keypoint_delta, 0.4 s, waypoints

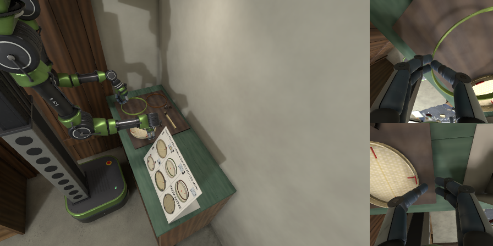R -140 953 732, 1 100 0, 49 -1 -87, 12, tips 0 -15 145, 12 14 146, -12 14 146. L -387 943 1035, -9 100 3, 97 9 -24, 0, tips 0 7 144, 12 -6 146, -12 -6 146. Base. Camera 1035, 7 74 67, 99 -10 0

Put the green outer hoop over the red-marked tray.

R501500500497501503501501496t500499501i500501500m500501500 L593500419504500495509500521t500471480i500525484m500526485 B500500500
